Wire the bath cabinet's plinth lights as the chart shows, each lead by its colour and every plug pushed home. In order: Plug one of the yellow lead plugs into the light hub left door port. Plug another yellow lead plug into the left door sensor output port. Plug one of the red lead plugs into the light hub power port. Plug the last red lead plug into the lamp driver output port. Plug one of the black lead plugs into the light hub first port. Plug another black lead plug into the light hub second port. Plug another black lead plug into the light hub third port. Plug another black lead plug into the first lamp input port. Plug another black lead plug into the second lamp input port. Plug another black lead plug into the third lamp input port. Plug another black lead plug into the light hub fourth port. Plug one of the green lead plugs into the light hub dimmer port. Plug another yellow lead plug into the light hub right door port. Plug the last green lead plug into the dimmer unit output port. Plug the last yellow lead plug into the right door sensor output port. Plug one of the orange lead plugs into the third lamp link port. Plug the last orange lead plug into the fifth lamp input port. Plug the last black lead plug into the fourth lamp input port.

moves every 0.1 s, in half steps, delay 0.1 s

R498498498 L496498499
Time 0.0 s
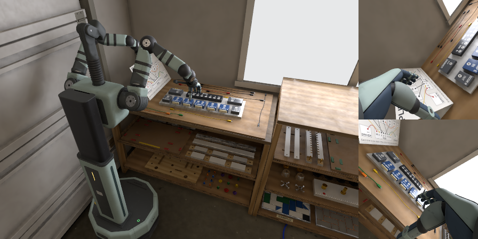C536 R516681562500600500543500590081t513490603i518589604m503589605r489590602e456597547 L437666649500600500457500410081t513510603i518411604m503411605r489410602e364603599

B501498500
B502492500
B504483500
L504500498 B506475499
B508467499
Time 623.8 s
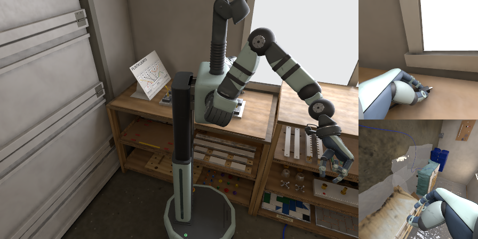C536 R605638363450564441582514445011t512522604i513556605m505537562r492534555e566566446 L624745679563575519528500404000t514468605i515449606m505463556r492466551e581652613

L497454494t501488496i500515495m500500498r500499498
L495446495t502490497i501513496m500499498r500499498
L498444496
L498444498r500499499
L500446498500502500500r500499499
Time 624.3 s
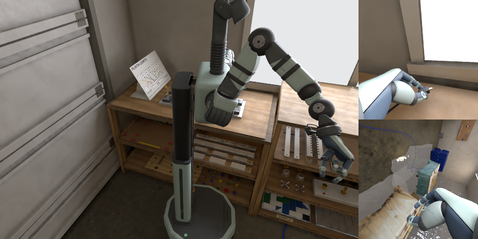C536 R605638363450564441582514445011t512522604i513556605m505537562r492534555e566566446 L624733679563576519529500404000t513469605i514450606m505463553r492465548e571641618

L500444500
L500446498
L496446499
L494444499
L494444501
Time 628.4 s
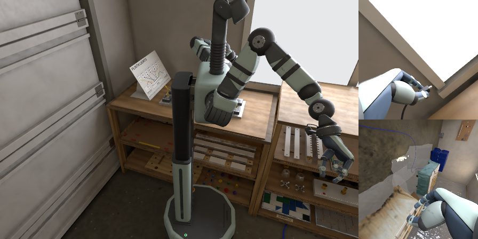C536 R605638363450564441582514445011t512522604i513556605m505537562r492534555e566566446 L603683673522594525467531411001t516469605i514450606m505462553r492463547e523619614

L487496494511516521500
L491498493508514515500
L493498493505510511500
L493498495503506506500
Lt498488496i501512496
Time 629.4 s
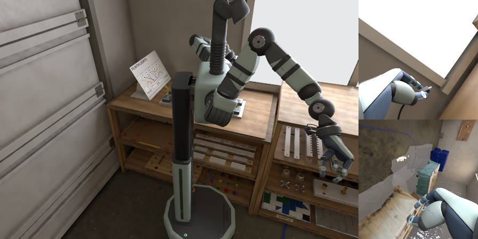C536 R605638363450564441582514445011t512522604i513556605m505537562r492534555e566566446 L601683672513595529453532418000t514469605i513450606m505462553r492463547e522616613

L492494497502500500500 B472491500
B462487501
B453484501
B446482501
B442481501
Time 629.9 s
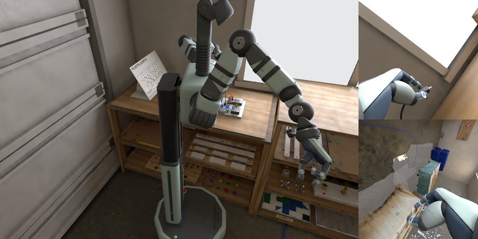C536 R585638360450564441582514445011t512522604i513556605m505537562r492534555e548565443 L580682669513595530453532418000t514469605i513450606m505462553r492463547e504616610

B438479501
B436478501
B436478501
B438479501
B441480501
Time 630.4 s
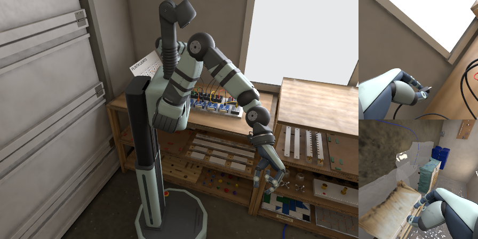C536 R550638354450564441583514446011t512522604i513556605m505537562r492534555e515566438 L545682663513595530453532418000t514469605i513450606m505462553r492463547e470616604

Lt501488496 B446482501
B453485501
B462487500
B471490500
B480493500
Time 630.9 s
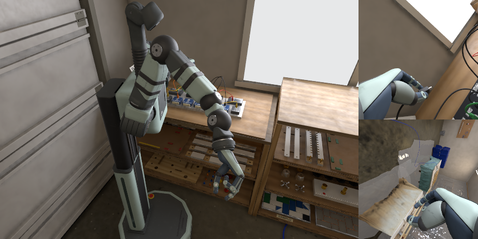C536 R523638350451564441583514446011t512522604i513556605m505537562r492534555e487566433 L517682659513595530454532418000t514469605i513450606m505462553r492463547e442616600

B490497500
hold
hold
hold
hold
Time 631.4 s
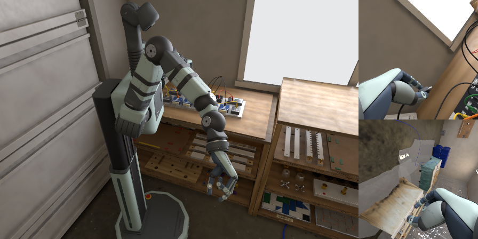C536 R521638349450564441583514446011t512522604i513556605m505536562r492534555e481566432 L515682659512595530454532417000t514469605i513450606m505462553r492463547e436616599

hold
hold
hold
hold
hold
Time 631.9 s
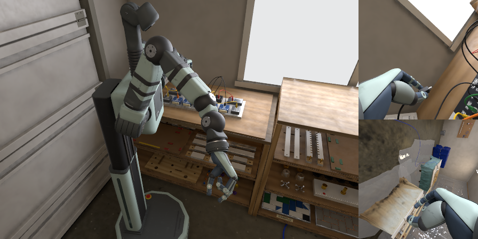C536 R520638349450564441583514446011t512522604i513556605m505537562r492534555e481566432 L514682658513595530454532418000t514469605i513450606m505462553r492463547e436616599

hold
hold
hold
hold
hold
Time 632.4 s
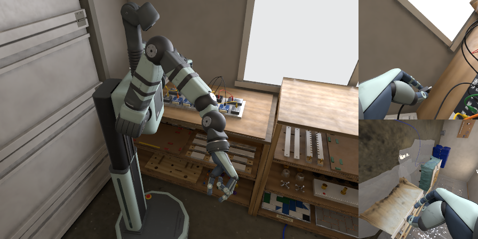C536 R520638349450564441583514446011t512522604i513556605m505537562r492534555e481566432 L514682658512595530454532418000t514469605i513450606m505462553r492463547e436616599

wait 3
L497498492502504504500
L496498484505508507500
L497500476507512511500
L498502470508514513500
L496506468510516517500
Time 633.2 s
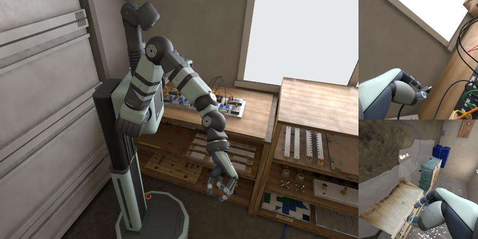C536 R520638349450564441583514446011t512522604i513556605m505537562r492534555e481566432 L514682656509594532448532421000t514469605i513450606m505462553r492463547e436615598

L494508470510518519500t502488496
L494510469510518519500
L496510468510518519500
L494512467512518519500
L494514467512518517500
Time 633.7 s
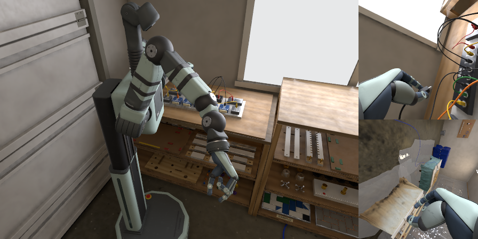C536 R520638349450564441583514446011t512522604i513556605m505536562r492534555e481566432 L513685648500591541431529434000t515469605i513450606m505462553r492463547e436612597

L492516469510518517500
L494516470510520519500
L494516469510520519500
L494516467510518519500
L493518465510518519500
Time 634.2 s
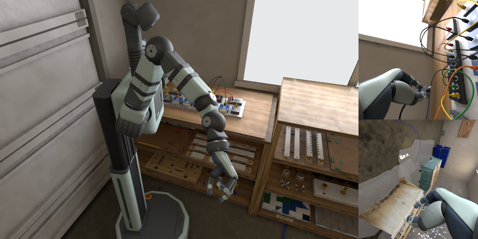C536 R520638349450564441583514446011t512522604i513556605m505537562r492534555e481566432 L512689640493586551416522450000t515469605i513450606m505462553r492463547e436610597

L491522465510518519500
L489524463512518519500
L489526463512518519500
L489526465510520519500
L492528469510520519500
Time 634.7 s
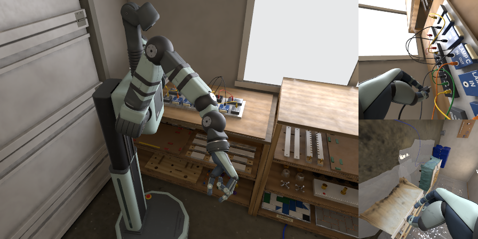C536 R520638349450564441583514446011t512522604i513556605m505537562r492534555e481566432 L510695632488578561406511467000t515469605i513450606m505462553r492463547e438610598

L494532472510518519500
L495534476510518517500
L496534482510516515500
L496536488507510511500t499488496
L497544490505506507500
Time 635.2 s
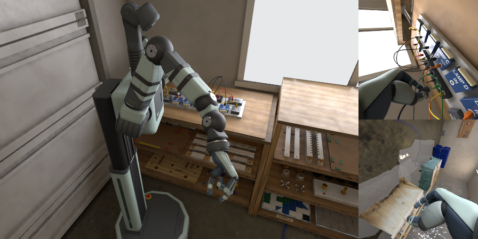C536 R521638349450564441583514446011t512522604i513556605m505537562r492534555e481566432 L509704625487569571401498484000t515469605i513450606m505462553r492463547e444614601

L497552492502504504500
L496552497502504502500
L496550497502504502500
L496544497502504504500
L498536498
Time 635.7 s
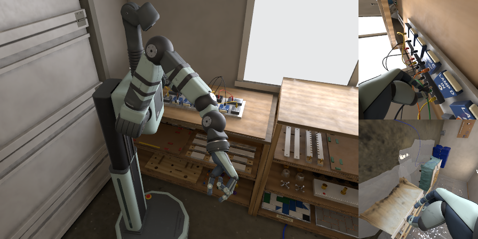C536 R520638349450564441583514446011t512522604i513556605m505537562r492534555e481566432 L508718624487567573401494488000t514469605i513450606m505462553r492463547e456623606

L500528512
L504520528
L507514539
L510510547
L510504547
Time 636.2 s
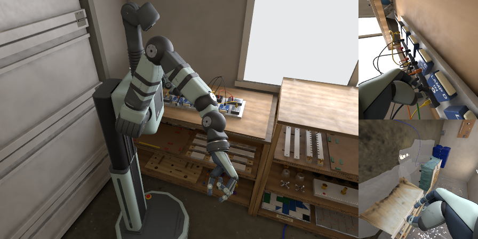C536 R520638349450564441583514446011t512522604i513556605m505537562r492534555e481566432 L509725630487566574401492489000t514469605i513450606m505462553r492463547e461627607

L508502543
L504504528
L499506510
hold
hold
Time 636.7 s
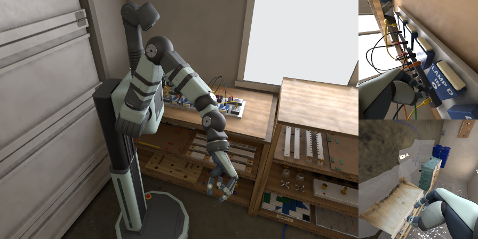C536 R520638349450564441583514446011t512522604i513556605m505537562r492534555e481566432 L511727639487566574401492489000t514469605i513450606m505462553r492463547e461628607

L498498498
hold
hold
hold
L500500500
L502502500
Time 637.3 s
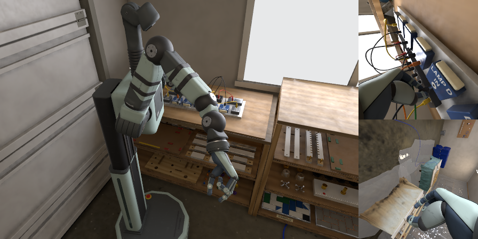C536 R520638349450564441583514446011t512522604i513556605m505537562r492534555e481566432 L511727639487566574401492489000t514469605i513450606m505462553r492463547e461628607

L500502500
L498502500
hold
hold
hold
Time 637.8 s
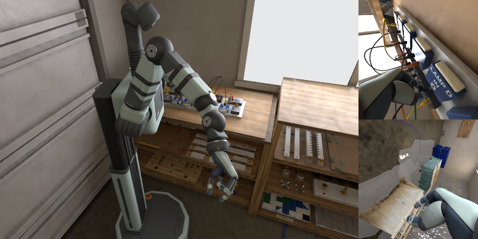C536 R520638349450564441583514446011t512522604i513556605m505537562r492534555e481566432 L512728640487566574401492489000t514469605i513450606m505462553r492463547e462629607

L498500498
L498502498
L498504498
L498504496
hold
hold
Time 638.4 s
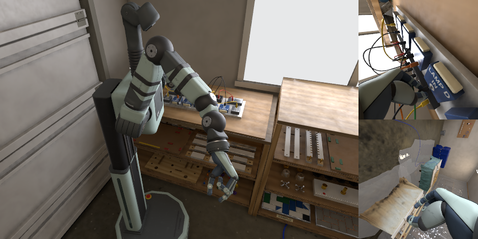C536 R520638349450564441583514446011t512522604i513556605m505537562r492534555e481566432 L512729639487566574401492489000t514469605i513450606m505462553r492463547e463630607

hold
hold
hold
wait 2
L498500500
L498502500
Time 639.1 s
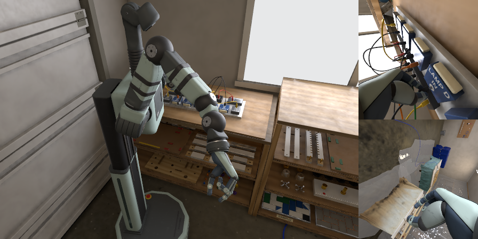C536 R520638349450564441583514446011t512522604i513556605m505536562r492534555e481566432 L512729639487566574401492489000t514469605i513450606m505462553r492463547e463630607

L498504500
Lt500487496i502513496
L498502500t501485495i503515495
L498502500t501483493i503518493
Lt502481492i503520492
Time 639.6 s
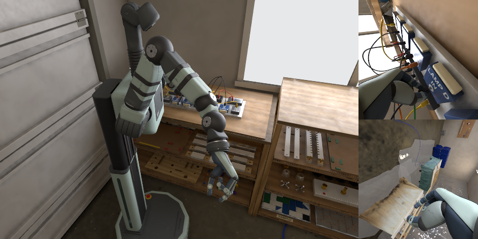C536 R520638349450564441583514446011t512522604i513556605m505537562r492534555e481566432 L512730639487566574401493489000t512469605i513449606m505462553r492463547e464630607

Lt503479491i504522491
Lt503478490i502524489
Lt505480491i497524488
Lt507480491i501523489
Lt508481493i502521491
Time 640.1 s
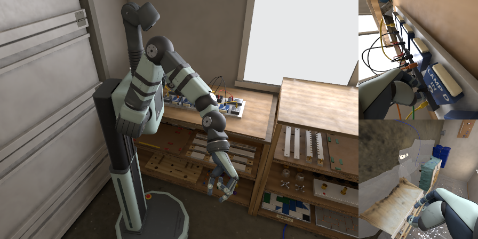C536 R521638349450564441583514446011t512522604i513556605m505537562r492534555e481566432 L512730639487566574401493489000t509467604i515450606m505462553r492463547e464630607

Lt507487496i501514495
Lt506489497i501511496
hold
Lt502488496i502512496
Lt502485495i502514495
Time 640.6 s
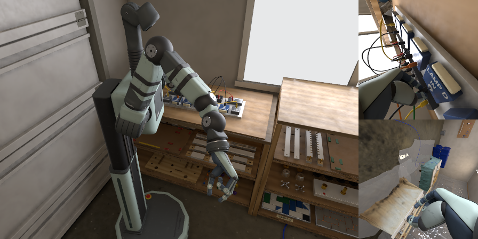C536 R520638349450564441583514446011t512522604i513556605m505537562r492534555e481566432 L512730639487566574401492489000t512469605i513450606m505463553r492463547e464630607

L500500498t502483494i502516494
Lt503488496i502511496
Lt503488496
hold
hold
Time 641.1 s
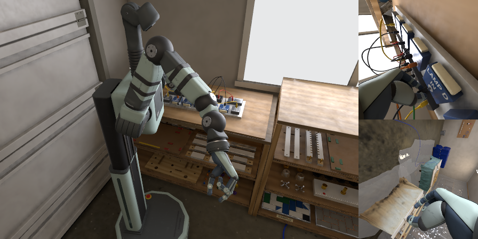C536 R520638349450564441583514446011t512522604i513556605m505537562r492534555e481566432 L512730639487566574401492489000t511469605i514450606m505463553r492463547e464630607

hold
hold
hold
hold
hold
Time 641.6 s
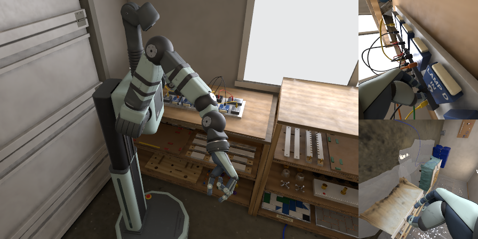C536 R520638349450564441583514446011t512522604i513556605m505537562r492534555e481566432 L512730639487566574401492489000t511469605i514450606m505463553r492463547e464630607

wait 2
Lt504484494i502516494
Lt504483494
Li502517494
L498500498
L498502496
hold
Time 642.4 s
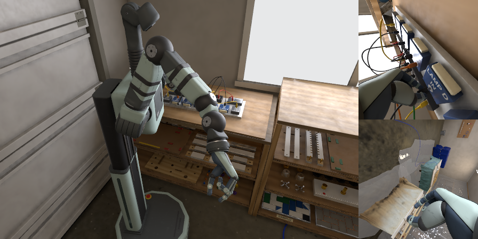C536 R520638349450564441583514446011t512522604i513556605m505537562r492534555e481566432 L512730639487566574401492489000t510469605i513450606m505463553r492463547e465631607

L496504499t505480492i504520491
L496506499t505477490i504523489
L496506499t506474488i505526487
Lt507471486i506528485
Lt508469484i506531483
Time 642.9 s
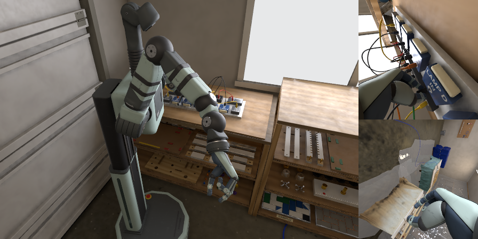C536 R520638349450564441583514446011t512522604i513556605m505537562r492534555e481566432 L512731639487566574401493489000t509468604i514451606m505463553r492463547e465631607

Lt508468483i506532482
hold
hold
hold
hold
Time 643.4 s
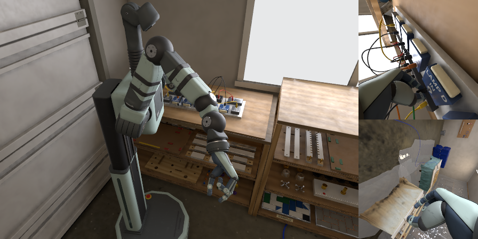C536 R520638349450564441583514446011t512522604i513556605m505537562r492534555e481566432 L512731639487566574401493489000t508467604i513451606m505463553r492463547e466631607

L494502499
L494498499
L494496499
L494496499
L494494499
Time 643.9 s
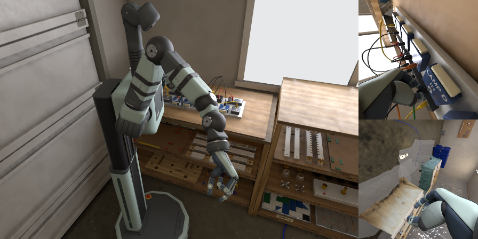C536 R521638349450564441583514446011t512522604i513556605m505537562r492534555e481566432 L512731639487566574401493489000t509467604i514450606m505463553r492463547e465631607

L494494499
L494494499
hold
hold
L494498499
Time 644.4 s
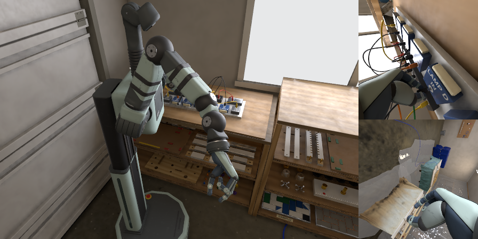C536 R521638349450564441583514446011t512522604i513556605m505537562r492534555e481566432 L512730639487566574401493489000t509467604i514450606m505463553r492463547e464630607

hold
L494496499
L492494501
L494492501
L498492498t509475489i504525487
Lt511484495i502516493m500499499r500500499
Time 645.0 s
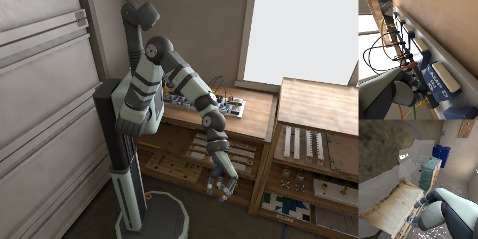C536 R520638349450564441583514446011t512522604i513556605m505537562r492534555e481566432 L511729639487566574401492489000t503466603i515453605m505463553r492463547e463630607

Lt515488497i501511495
hold
hold
hold
hold
